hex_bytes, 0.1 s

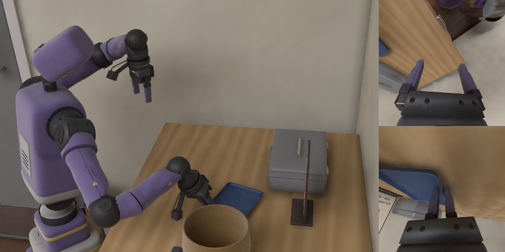R 0 932 1170, 42 88 25, -82 25 51, 11. L -188 703 1434, 0 100 0, -54 0 84, 68. Camera 950, -3 50 87, 100 6 0

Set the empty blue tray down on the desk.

7F88077EA800800800BFB800800800800800800000
